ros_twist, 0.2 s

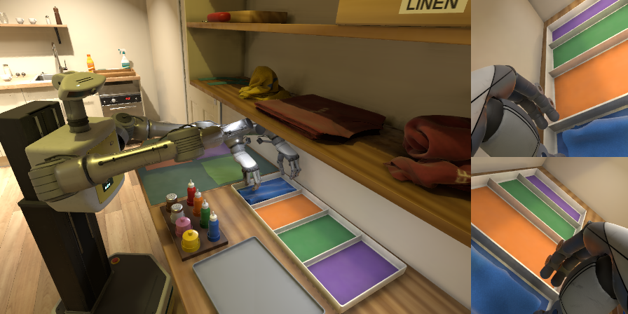R 679 88 83, 7 -12 -99, 57 -81 14, 38, tips 14 23 134, 25 78 135, 7 78 136, -11 43 72. L 851 182 84, 9 -11 -99, -68 72 -14, 39, tips 14 -23 134, 26 -78 136, 7 -78 135, -11 -43 72. Base. Camera 620 -846 699, -1 89 -46, 100 2 2

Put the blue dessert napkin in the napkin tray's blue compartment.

right_twist: {linear: {x: 0.002, y: -0.072, z: -0.003}, angular: {x: 0.04, y: 0.00, z: 0.22}}
right_gripper: {position: 0.038}
right_thumb: {thumb_x: 0.000, thumb_y: 0.000, thumb_z: 0.000}
right_index: {index_x: 0.000, index_y: 0.000, index_z: 0.000}
right_middle: {middle_x: 0.000, middle_y: 0.000, middle_z: 0.000}
right_ring: {ring_x: 0.000, ring_y: 0.000, ring_z: 0.000}
left_twist: {linear: {x: -0.006, y: -0.018, z: -0.001}, angular: {x: 0.00, y: 0.01, z: 0.30}}
left_gripper: {position: 0.039}
left_thumb: {thumb_x: 0.000, thumb_y: 0.000, thumb_z: 0.000}
left_index: {index_x: 0.000, index_y: 0.000, index_z: 0.000}
left_middle: {middle_x: 0.000, middle_y: 0.000, middle_z: 0.000}
left_ring: {ring_x: 0.000, ring_y: 0.000, ring_z: 0.000}
cmd_vel: {linear: {x: 0.000, y: 0.000}, angular: {z: 0.00}}
